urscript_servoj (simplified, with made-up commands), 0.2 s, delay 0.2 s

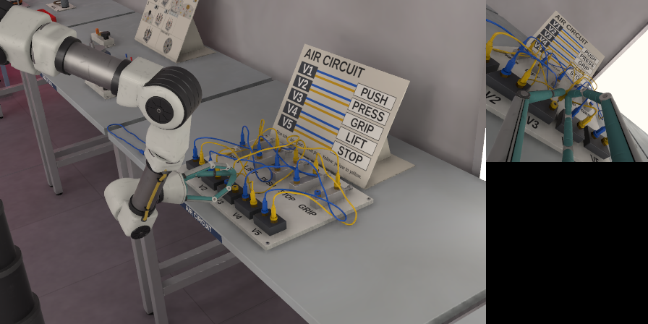R joints 27 76 -114 106 -51 -97 -125, 357 -526 86, 84 -52 -14, -50 -85 15, 4, tips 0 -11 198, 4 6 197, -4 6 197. Torso joints 519. Base. Camera -893 -1239 902, 77 42 -48, 44 -90 -7
servoj([0.4794, 1.3196, -1.9835, 1.8574, -0.8965, -1.6938, -2.1769])
rq_move(249)
set_thumb([0.000, -0.011, 0.198])
set_index([0.004, 0.006, 0.197])
set_middle([-0.004, 0.006, 0.197])
set_torso([0.519])
set_base([0.000, 0.000, 0.0000])

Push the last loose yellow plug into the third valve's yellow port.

servoj([0.4737, 1.3101, -1.9810, 1.8363, -0.8908, -1.6763, -2.1452])
rq_move(237)
set_thumb([0.000, 0.007, 0.191])
set_index([-0.013, -0.007, 0.188])
set_middle([0.013, -0.007, 0.188])
set_base([0.000, 0.000, -0.0002])
